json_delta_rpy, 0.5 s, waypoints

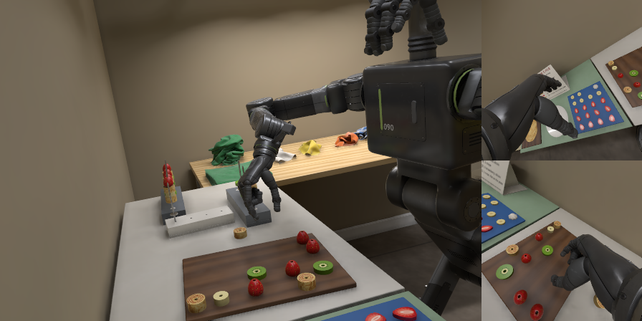R 437 -68 130, -7 37 -93, 99 17 -1, 31, tips 15 15 124, 15 78 125, 6 44 75, -10 40 66, -21 39 60. L 362 328 484, 0 0 -100, -100 1 0, 96, tips 15 12 123, 21 -106 124, 4 -106 125, -13 -107 122, -28 -104 102. Base. Camera 785 761 480, -33 -91 -23, -92 37 -13

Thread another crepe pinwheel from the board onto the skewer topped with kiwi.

{"right": {"position": {"x": 2.8, "y": 170.1, "z": -61.4}, "rotation": {"roll": 0.2, "pitch": -0.3, "yaw": 20.4}, "thumb": {"thumb_x": 0.1, "thumb_y": 0.2, "thumb_z": 0.2}, "index": {"index_x": -0.5, "index_y": -0.3, "index_z": 0.5}, "middle": {"middle_x": 0.0, "middle_y": 0.0, "middle_z": 0.3}, "ring": {"ring_x": 0.0, "ring_y": -0.2, "ring_z": 0.0}, "little": {"little_x": 0.2, "little_y": 0.1, "little_z": 0.0}}, "left": {"position": {"x": 0.5, "y": 0.7, "z": -0.3}}, "base": {"forward": -0.2, "left": -0.1, "turn_left": 0.0}}
